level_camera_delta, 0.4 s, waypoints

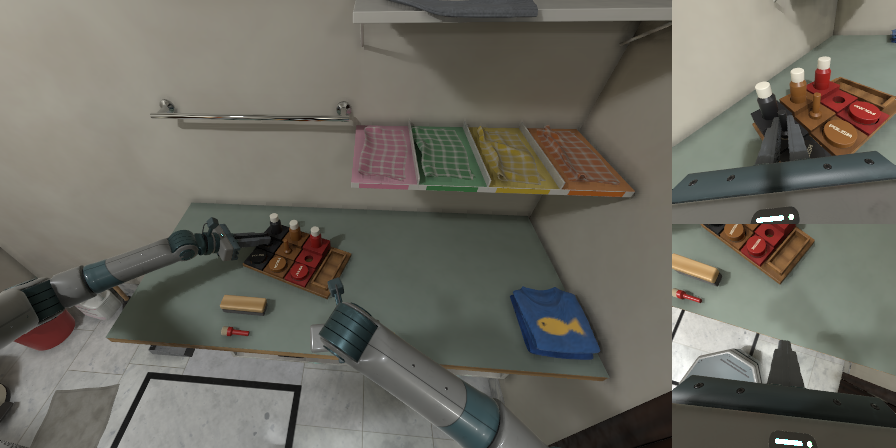R -2 687 313, -3 93 37, 100 0 7, 0. L -262 767 710, 73 45 51, 57 0 -82, 12. Base. Camera 834, -2 71 71, 100 3 0

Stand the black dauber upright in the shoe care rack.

R500500500500500500500 L500503500500500500488 B500500500
